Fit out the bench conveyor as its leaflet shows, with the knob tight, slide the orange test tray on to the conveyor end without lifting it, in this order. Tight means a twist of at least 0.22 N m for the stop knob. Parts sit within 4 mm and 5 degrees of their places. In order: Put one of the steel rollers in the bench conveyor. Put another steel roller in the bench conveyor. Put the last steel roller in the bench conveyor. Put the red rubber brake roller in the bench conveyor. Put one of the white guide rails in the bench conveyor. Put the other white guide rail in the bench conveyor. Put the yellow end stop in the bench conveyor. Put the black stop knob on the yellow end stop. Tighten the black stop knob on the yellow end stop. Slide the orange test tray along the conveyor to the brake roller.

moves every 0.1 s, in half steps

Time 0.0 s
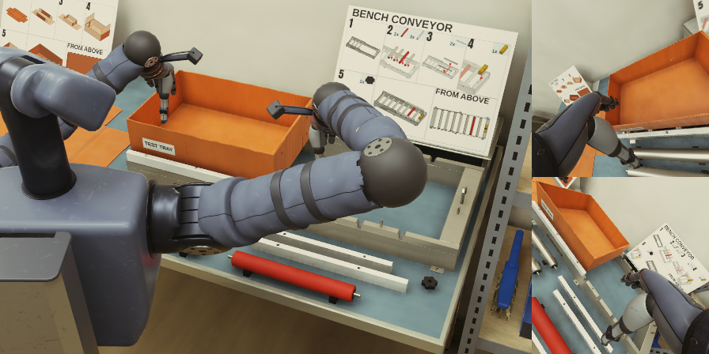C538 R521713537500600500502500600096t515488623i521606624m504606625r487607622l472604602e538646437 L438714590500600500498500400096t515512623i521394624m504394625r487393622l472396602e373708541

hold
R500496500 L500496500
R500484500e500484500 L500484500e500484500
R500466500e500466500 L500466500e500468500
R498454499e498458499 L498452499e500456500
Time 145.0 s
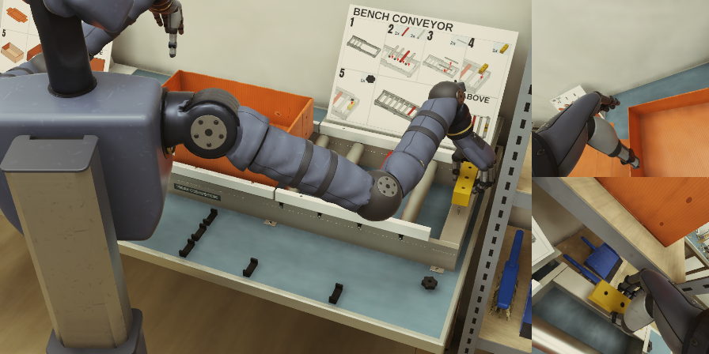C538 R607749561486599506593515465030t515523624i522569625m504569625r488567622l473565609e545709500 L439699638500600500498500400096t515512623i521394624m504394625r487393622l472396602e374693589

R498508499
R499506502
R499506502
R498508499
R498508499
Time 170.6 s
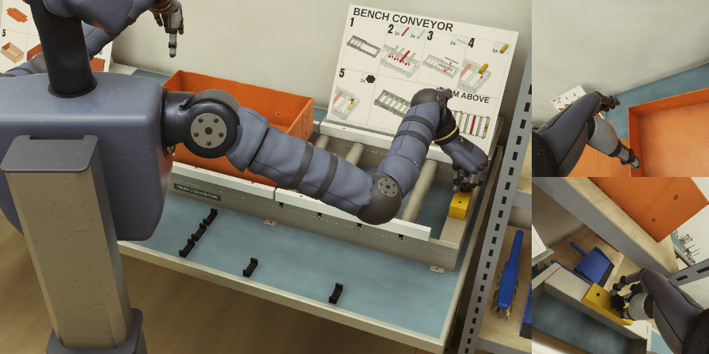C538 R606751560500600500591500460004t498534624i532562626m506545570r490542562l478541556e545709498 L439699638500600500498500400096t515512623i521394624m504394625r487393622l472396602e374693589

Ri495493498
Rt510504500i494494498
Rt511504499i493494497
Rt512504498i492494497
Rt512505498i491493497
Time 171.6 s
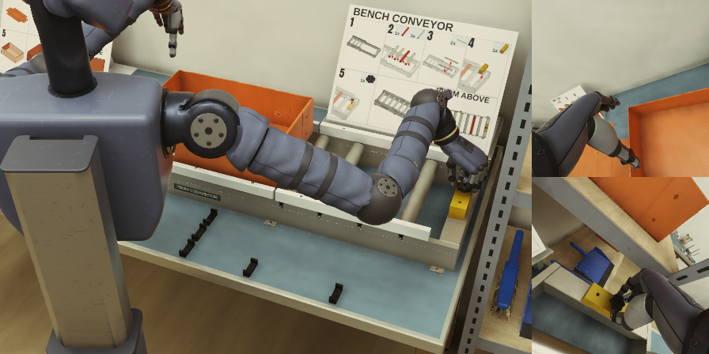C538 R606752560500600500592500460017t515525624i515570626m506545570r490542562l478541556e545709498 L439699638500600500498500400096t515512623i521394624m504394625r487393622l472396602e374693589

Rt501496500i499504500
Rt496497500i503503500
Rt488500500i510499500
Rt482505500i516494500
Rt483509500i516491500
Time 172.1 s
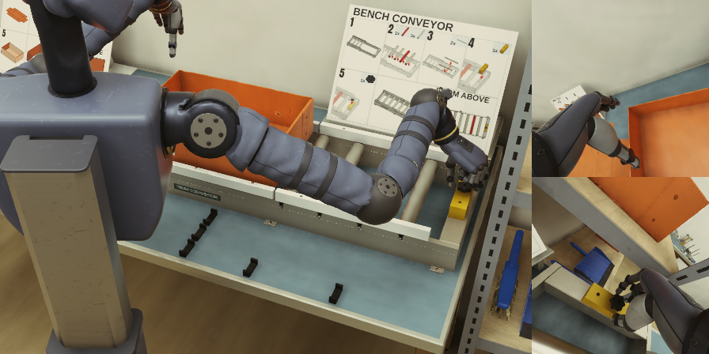C538 R605751560500600500592500460020t504523625i525571626m506545570r490542562l478541556e545709498 L439699638500600500498500400096t515512623i521394624m504394625r487393622l472396602e374693589

Rt491510499i509491499
Rt501511500i500491499
Rt507511500i494490498
Rt508510500i493490498
Rt509505500i495493498
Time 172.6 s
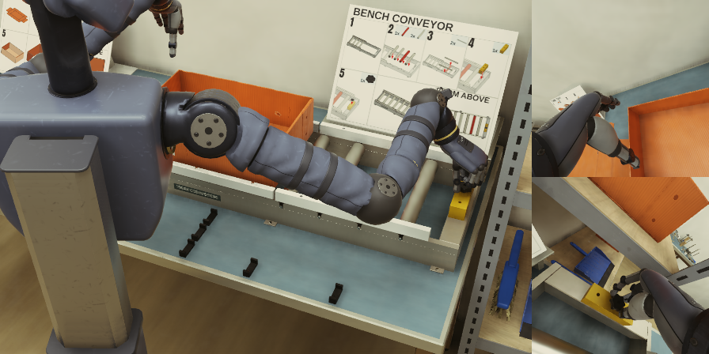C538 R606751560500600500592500460003t497535624i531562626m506545570r490542562l478541556e545709498 L439699638500600500498500400096t515512623i521394624m504394625r487393622l472396602e374693589

Rt509504500i494493498
Rt511503499i493494497
Rt512504498i492494497
Rt512505498i491494497
R498500499t513506498i492493498
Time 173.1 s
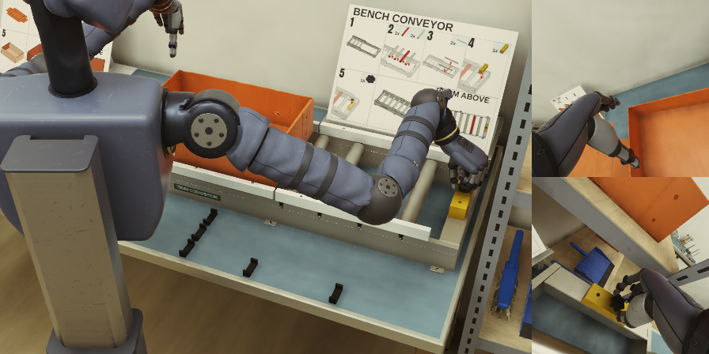C538 R606752560500600500592500460012t505529624i524567626m506545570r490542562l478541556e545709498 L439699638500600500498500400096t515512623i521394624m504394625r487393622l472396602e374693589

Rt512508498i492492498
Rt510509498
Rt508510497
Rt503498500i498502500
Rt501495500i498504500
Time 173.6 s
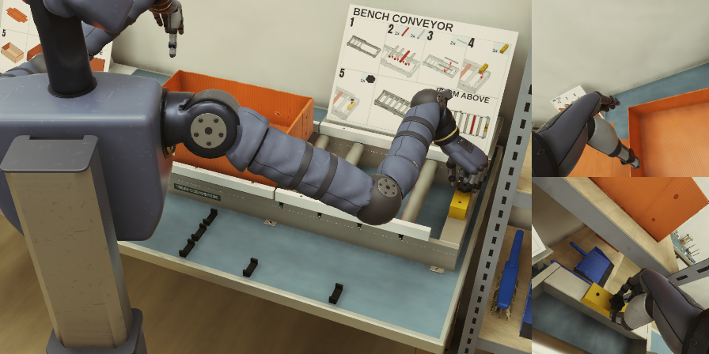C538 R606752560500600500592500460017t515525624i515570626m506545570r490542562l478541556e545709498 L439699638500600500498500400096t515512623i521394624m504394625r487393622l472396602e374693589

Rt499496500i500504500
Rt492498500i508501500
Rt484503500i515497500
Rt481508499i517492499
Rt487510499i511491499
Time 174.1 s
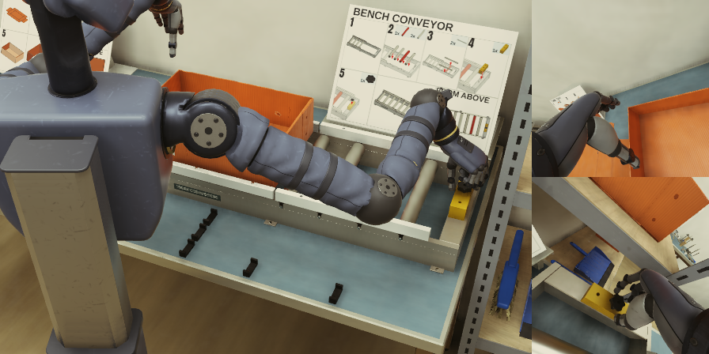C538 R605752560500600500592500460017t500525625i529570626m506545570r490542562l478541556e545709498 L439699638500600500498500400096t515512623i521394624m504394625r487393622l472396602e374693589

Rt497510499i503491499
Rt505511500i496490499
Rt509510500i494490498
Rt508505500i494492498
Rt509504500i494493498
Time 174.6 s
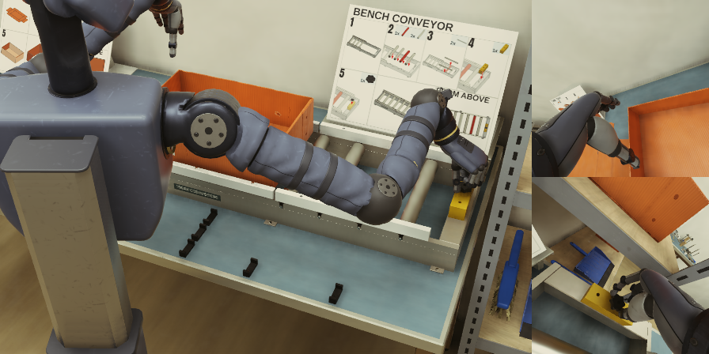C538 R606752560500600500591500460004t498534624i531562626m506545570r490542562l478541556e545709498 L439699638500600500498500400096t515512623i521394624m504394625r487393622l472396602e374693589

Rt510504500i494494498
Rt511504499i493494497
Rt512504498i492494497
Rt513505498i491493497
Rt512507498i491492498
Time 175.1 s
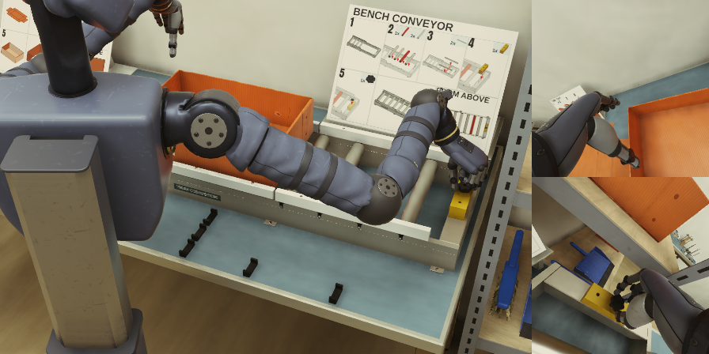C538 R606752560500600500592500460013t506528624i523567626m506545570r490542562l478541556e545709498 L439699638500600500498500400096t515512623i521394624m504394625r487393622l472396602e374693589

Rt511508498i493491498
Rt509510498
Rt504499500i497501500
Rt502496500i498504500
Rt501495499
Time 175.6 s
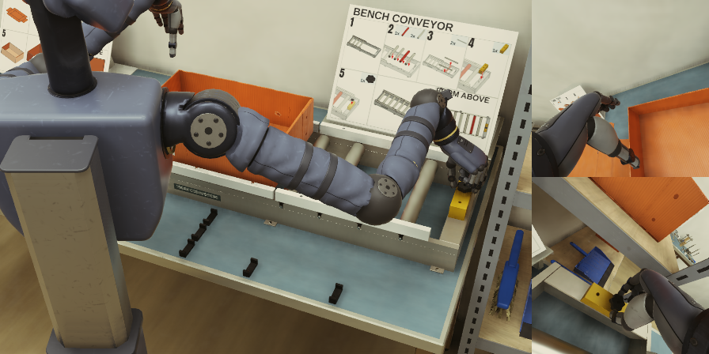C538 R605752560500600500592500460018t515524625i514571626m506545570r490542562l478541556e545709498 L439699638500600500498500400096t515512623i521394624m504394625r487393622l472396602e374693589

Rt495497499i505502499
Rt487501500i513498500
Rt482507500i518494500
Rt484510500i515491500
Rt493510500i506491499
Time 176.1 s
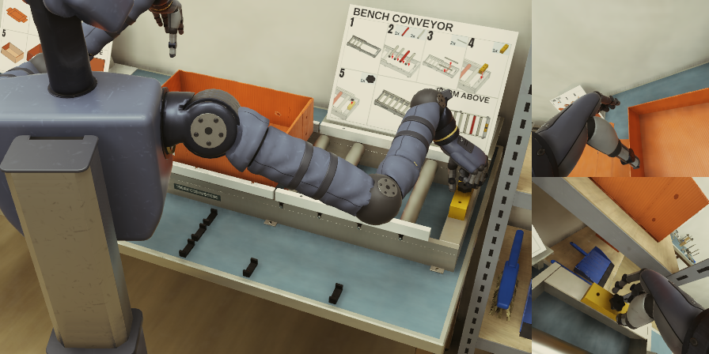C538 R605752560500600500592500460014t497527624i532567626m506545570r490542562l478541556e545709498 L439699638500600500498500400096t515512623i521394624m504394625r487393622l472396602e374693589

Rt503510500i498490499
Rt508511500i493490498
Rt509506500
Rt508505500
Rt509504500i494493498
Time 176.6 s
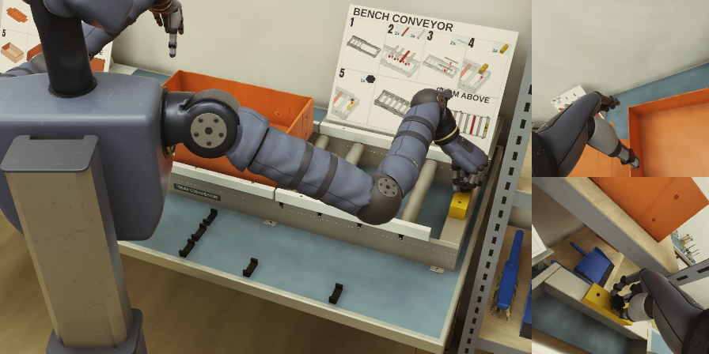C538 R606752560500600500592500460005t499533624i531562626m506545570r490542562l478541556e545709498 L439699638500600500498500400096t515512623i521394624m504394625r487393622l472396602e374693589

Rt510504499i493494497
Rt512504498i492494497
R497500500t512505498i491494497
Rt512506498i491493498
Rt511508498i492491498
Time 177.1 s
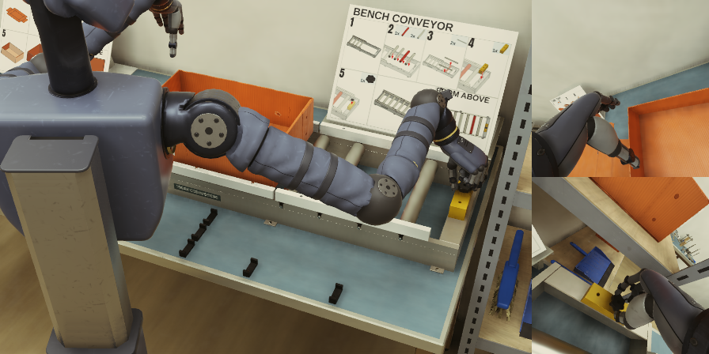C538 R606752560500600500592500460014t508528624i521568626m506545570r490542562l478541556e545709498 L439699638500600500498500400096t515512623i521394624m504394625r487393622l472396602e374693589

Rt510509498i495490498
Rt505499500i497500500
Rt503497499i499502499
Rt502495499i499504499
Rt498496500i502503500
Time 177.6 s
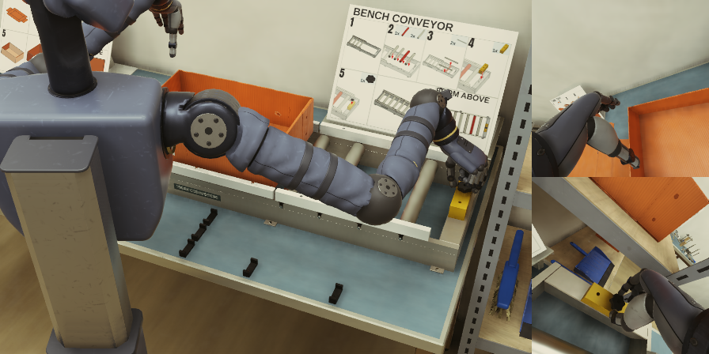C538 R605752560500600500592500460020t516524624i514572625m506545570r490542562l478541556e545709498 L439699638500600500498500400096t515512623i521394624m504394625r487393622l472396602e374693589

Rt490499500i509500500
Rt483505500i516495500
Rt482509500i517491500
Rt489510500i510491500
Rt499510500i501491499
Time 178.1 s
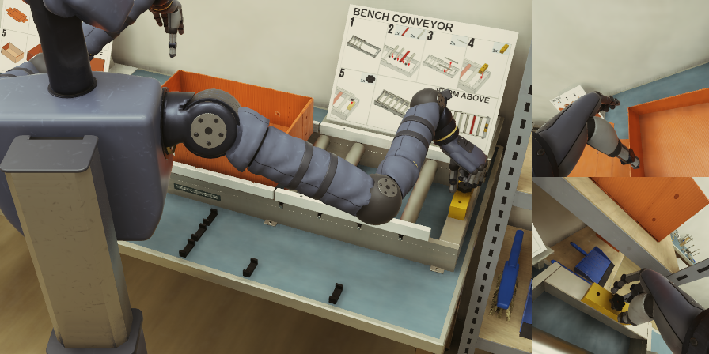C538 R605752560500600500592500460012t495528625i534566626m506545570r490542562l478541556e545709498 L439699638500600500498500400096t515512623i521394624m504394625r487393622l472396602e374693589

R500500500t507511499i495490498
Rt508510499i493490497
Rt508505500i494492498
Rt509504500i494493498
Rt510504500i493494498
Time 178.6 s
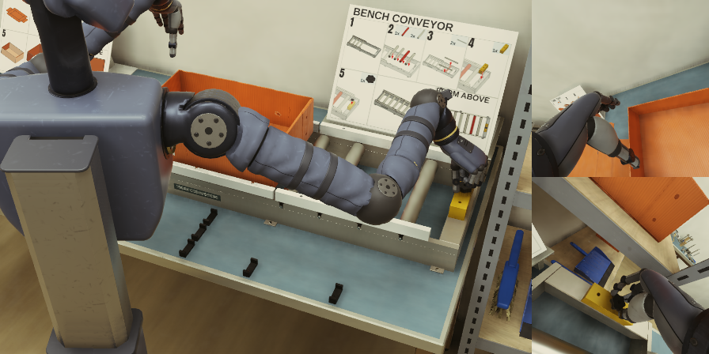C538 R606752560500600500592500460005t499533624i530563626m506545570r490542562l478541556e545709498 L439699638500600500498500400096t515512623i521394624m504394625r487393622l472396602e374693589

Rt511504499i492494498
Rt512505498i492494497
Rt512506498i492493497
Rt512507497i492492497
Rt511508498i494491498
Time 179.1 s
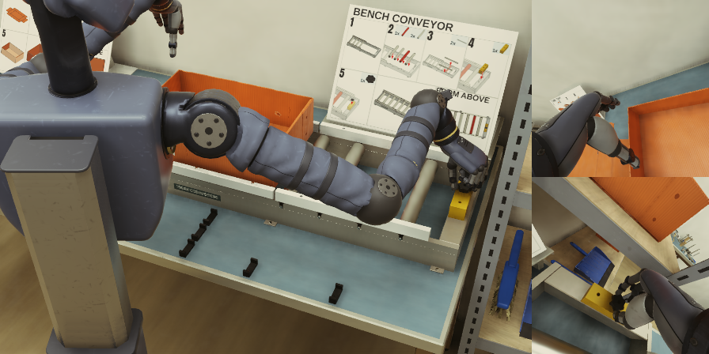C538 R606752560500600500592500460014t510527624i519569626m506545570r490542562l478541556e545709498 L439699638500600500498500400096t515512623i521394624m504394625r487393622l472396602e374693589

hold
Rt503498500i498501500
Rt501495500i498504500
Rt500495500i499504500
Rt494497500i506502500
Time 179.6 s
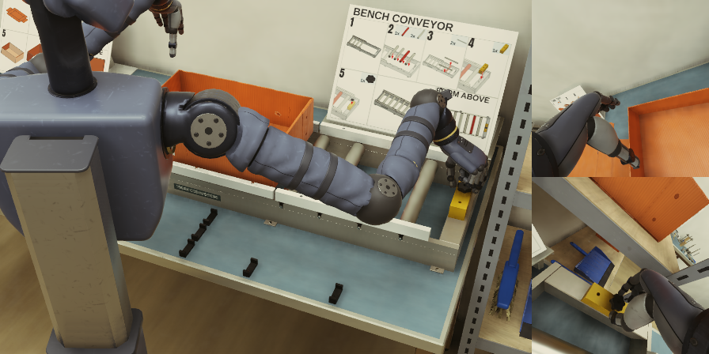C538 R605752560500600500592500460021t515523624i514573626m506545570r490542562l478541556e545709498 L439699638500600500498500400096t515512623i521394624m504394625r487393622l472396602e374693589

Rt486502500i514497500
Rt481508500i517492500
Rt485510499i513490499
Rt495510499i505491499
Rt504510499i497491498
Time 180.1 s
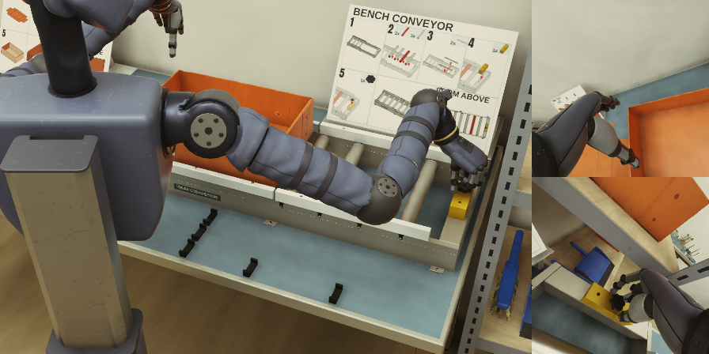C538 R605752560500600500592500460008t495531624i534563625m506545570r490542562l478541556e545709498 L439699638500600500498500400096t515512623i521394624m504394625r487393622l472396602e374693589

Rt509510499i494490498
Rt509506500i494492498
hold
Rt509504500i494494498
Rt510504500i493494498
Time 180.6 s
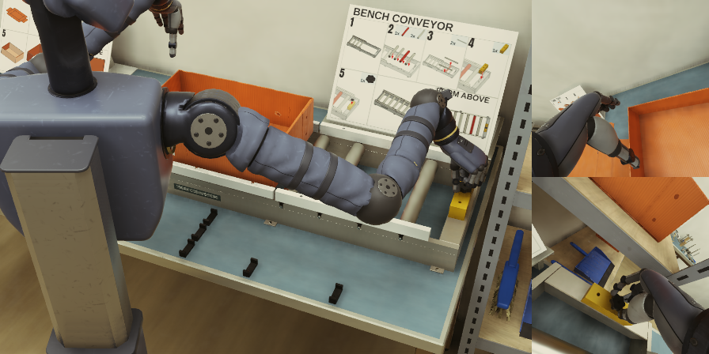C538 R606752560500600500592500460006t500533624i531563626m506545570r490542562l478541556e545709498 L439699638500600500498500400096t515512623i521394624m504394625r487393622l472396602e374693589

Rt511504499i492494498
Rt511505498i491493497
Rt511506498i492493497
Rt510507497i493491497
Rt509508498i495491498
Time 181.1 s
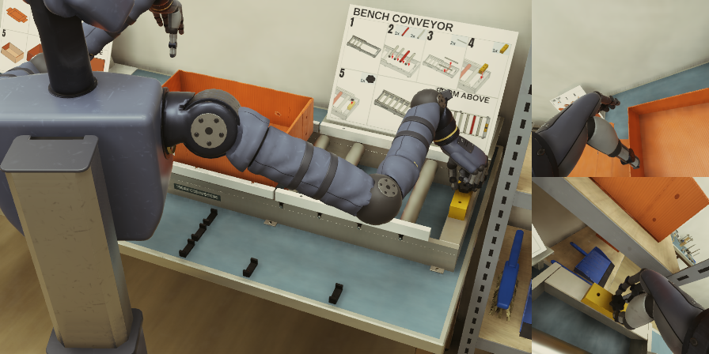C538 R606752560500600500592500460014t510528624i519569626m506545570r490542562l478541556e545709498 L439699638500600500498500400096t515512623i521394624m504394625r487393622l472396602e374693589

Rt503498500i497500500
Rt501496500i499503500
Rt499495500i500504500
Rt496497500i504502500
Rt489500500i510499500
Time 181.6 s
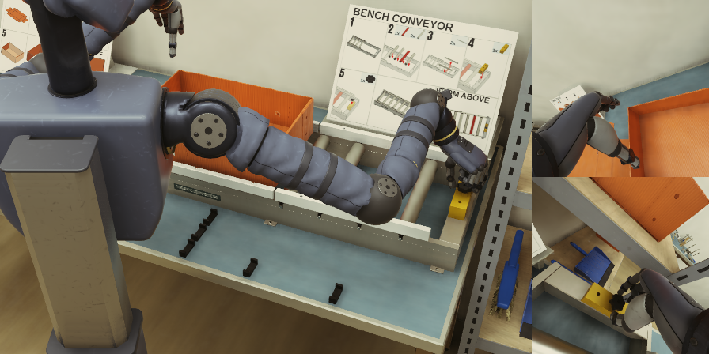C538 R605752560500600500592500460021t512523624i517573626m506545570r490542562l478541556e545709498 L439699638500600500498500400096t515512623i521394624m504394625r487393622l472396602e374693589

Rt485505500i515494500
Rt486509500i514491500
Rt493509499i507491499
Rt501510500i499491499
Rt507511500i494490498
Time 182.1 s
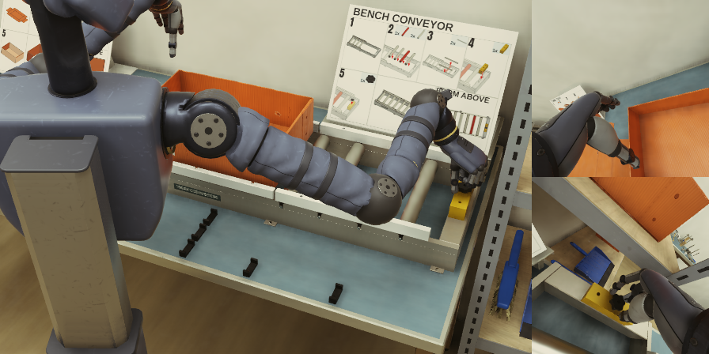C538 R605752560500600500591500460006t496532624i533563626m506545570r490542562l478541556e545709498 L439699638500600500498500400096t515512623i521394624m504394625r487393622l472396602e374693589

Rt508510500i493490498
Rt509505500i495492498
hold
Ri495493498
hold
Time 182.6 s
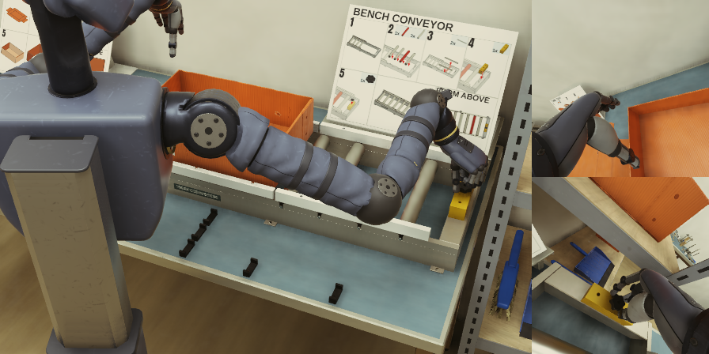C538 R606752560500600500592500460006t499533624i531563626m506545570r490542562l478541556e545709498 L439699638500600500498500400096t515512623i521394624m504394625r487393622l472396602e374693589

Rt507505499
Rt507506499i495492497
Rt508506499i495492497
Ri495492497
hold
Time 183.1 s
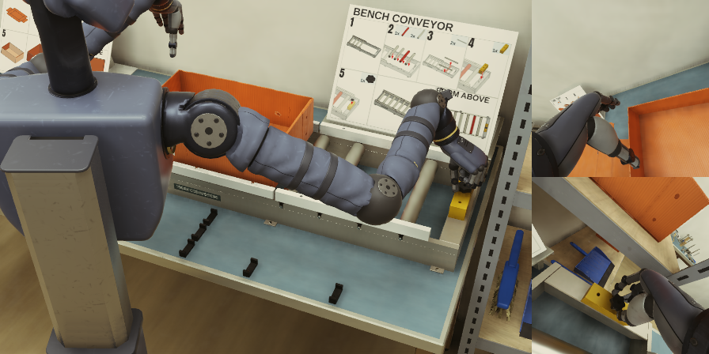C538 R606752560500600500592500460009t502531624i529565626m506545570r490542562l478541556e545709498 L439699638500600500498500400096t515512623i521394624m504394625r487393622l472396602e374693589

Rt502506499i498493498
Rt498500500i501499499
Rt495497500i503502500
Rt498495500i501503500
Rt504494500i495505500
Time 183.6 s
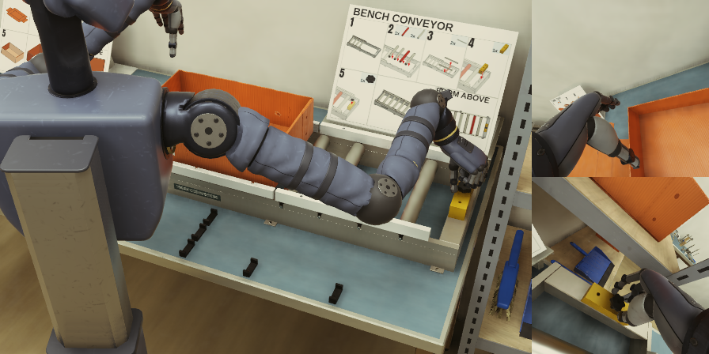C538 R605752560500600500591500460012t498528624i531567626m506545570r490542562l478541556e545709498 L439699638500600500498500400096t515512623i521394624m504394625r487393622l472396602e374693589

Rt511493500i489506500
Rt514495500i487505500
Rt499501500i501499500
Rt502499500i498500500m500499503r500500502l500500501
Rt505498500i496500500m500499504r500498504l500500502
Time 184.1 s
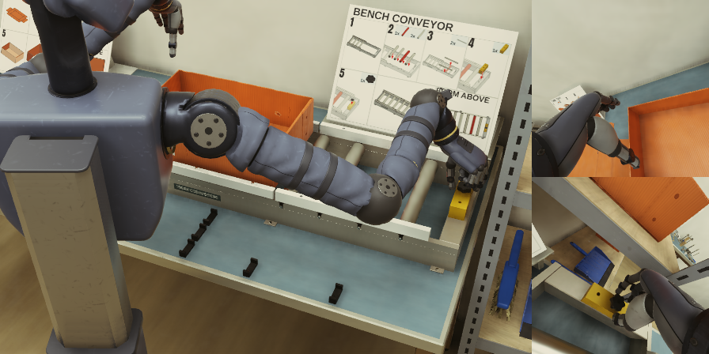C538 R605752560500600500591500460020t507523625i522572626m506544570r490542562l478541556e545709498 L439699638500600500498500400096t515512623i521394624m504394625r487393622l472396602e374693589

Rm500499504
Rt505507500i496496500r500499502l501499503
Rt501506500i498494500
Rt500506500i499496500
Rt500503499i500495499
Rt501507498i502490498m500500498r500501499l500500498
Rt501510497i502488497m500500497r500500497
Rm500500497l500500497
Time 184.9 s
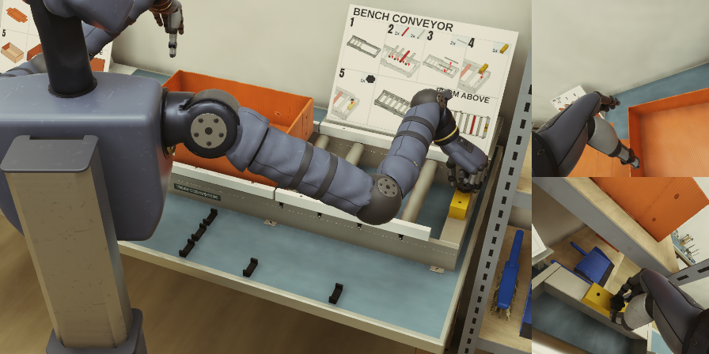C538 R606752560500600500591500460016t515526624i515570626m506543573r490540565l479540558e545709498 L439699638500600500498500400096t515512623i521394624m504394625r487393622l472396602e374693589

Rm500500497r500500497
Rm500500497r500500497l501500498
Rm500500497r500500497l501501498
hold
Rm500500497r500500497l500500498
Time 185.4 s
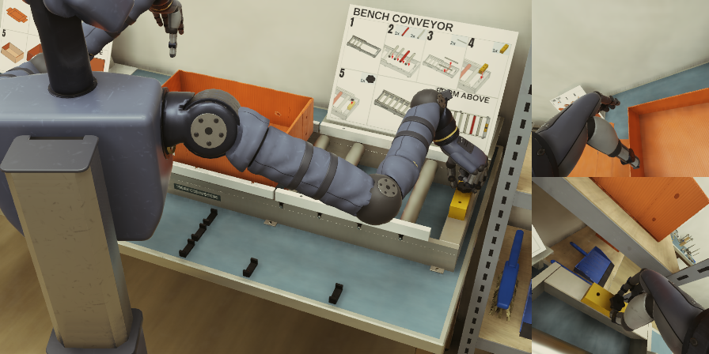C538 R606752560500600500591500460016t515526624i515570626m506543568r491540560l479540555e545709498 L439699638500600500498500400096t515512623i521394624m504394625r487393622l472396602e374693589

hold
Rm500500497r500501497l500500498
hold
Rt500509498m500501498l500501498
hold
Rm500501498r499501499
hold
hold
Rr500502499l500501499
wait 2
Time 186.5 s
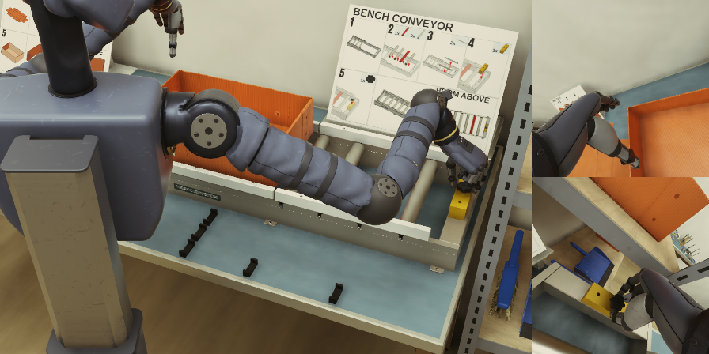C538 R605752560500600500591500460016t515526624i515570626m507545562r490543555l478542550e545709498 L439699638500600500498500400096t515512623i521394624m504394625r487393622l472396602e374693589

R497498500
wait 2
Ri501492498m500500501
Rt500499500i500501500m500500502r500499501l500500501
Rt500495500i501505500r500499502l500499502
Rt495496500i505503500m500500503r500499503
Rt488499500i512499500l501499502
Rt483506500i516494500r500500502
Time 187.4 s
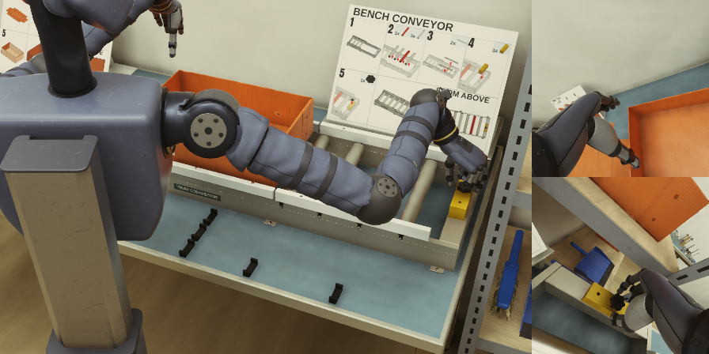C538 R605752560500600500592500460022t510522624i521574626m506545566r490542558l478541553e545709498 L439699638500600500498500400096t515512623i521394624m504394625r487393622l472396602e374693589

Rt484509500i514492500m500500502l501500502
Rt493510500i507492500r500500501
Rt502510500i499491499r500500501
Rt508511500i494489498r500500501
Rt510507500i494492498m500500501
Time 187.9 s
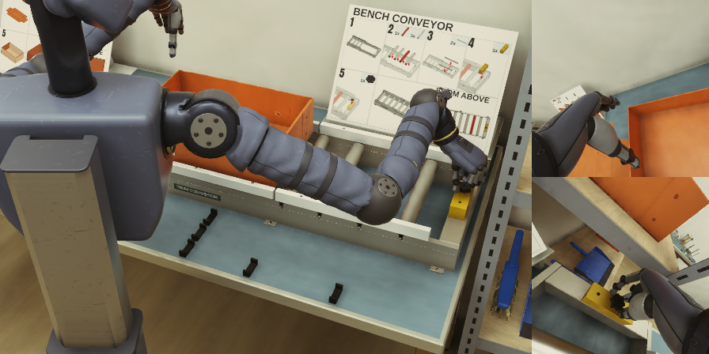C538 R605752560500600500592500460004t498535625i533563626m506545568r490542560l479541555e545709498 L439699638500600500498500400096t515512623i521394624m504394625r487393622l472396602e374693589

Rt508504500i494493498r500500501
Rt509504499i494494498
Rt509504499i493494498l500500501
Rt511504499i492494498
Rt512505498i491494497
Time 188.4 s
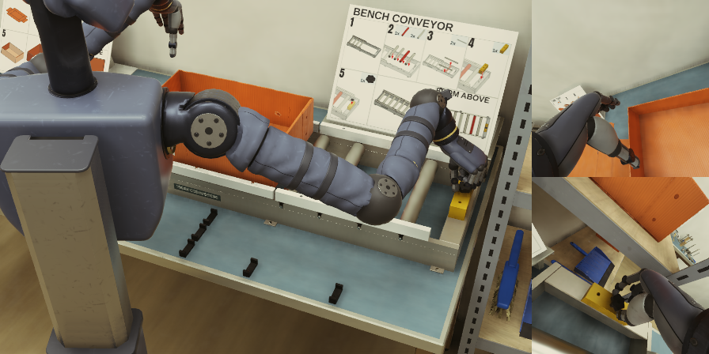C538 R605752560500600500592500460010t503531624i527566626m506545569r490542561l479541555e545709498 L439699638500600500498500400096t515512623i521394624m504394625r487393622l472396602e374693589

R498498499t512506498i491493498
Rt512507497i492492497
Rt510509497
Rt505499500i496500500
Rt503497500i498502500
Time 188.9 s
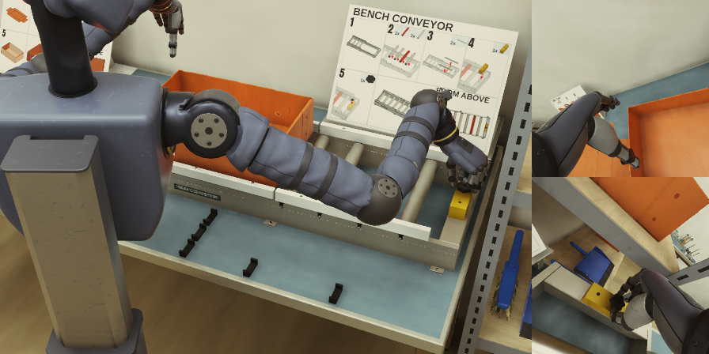C538 R605752560500600500592500460017t515526624i515570626m506545569r490542561l479541555e545709498 L439699638500600500498500400096t515512623i521394624m504394625r487393622l472396602e374693589

Rt502495500i499504500m500500501
Rt498496500i501503500
Rt490499500i508501500
R500500500t483504500i516496500
Rt482509500i518492500
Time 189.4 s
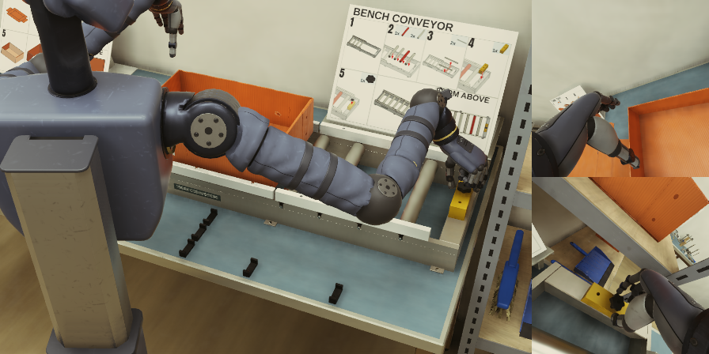C538 R605752560500600500591500460021t507522625i523573626m507545569r490542561l479541556e545709498 L439699638500600500498500400096t515512623i521394624m504394625r487393622l472396602e374693589

Rt488510500i512491500
Rt497510499i502491499
Rt505511499i495490498
Rt508510500i493490498
Rt509505500i495493498
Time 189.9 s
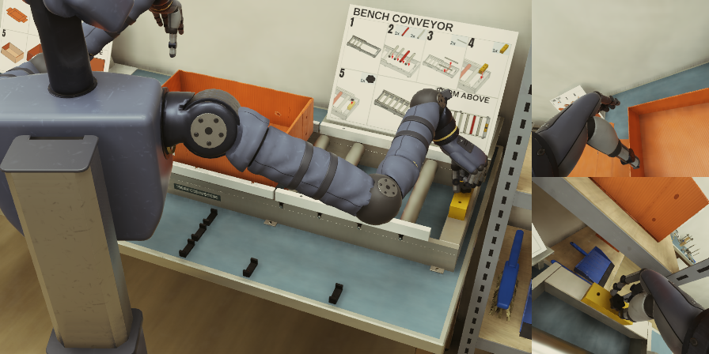C538 R605752560500600500592500460004t498535624i532563626m507545569r490542561l479541555e545709498 L439699638500600500498500400096t515512623i521394624m504394625r487393622l472396602e374693589

Rt509504500i495494498
Rt510503499i494494498
Rt510503499i492495498
Rt512504499i491494498
Rt513505498i491494497
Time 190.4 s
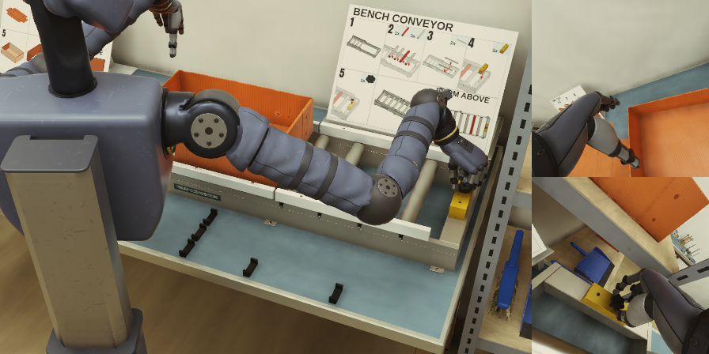C538 R605752560500600500592500460011t504530624i525567626m507545569r490542561l479541555e545709498 L439699638500600500498500400096t515512623i521394624m504394625r487393622l472396602e374693589

Rt513507498i492492498
Rt511508497i493491497
Rt509509497i496490498
Rt504498500i497501500
Rt502495500i499504500
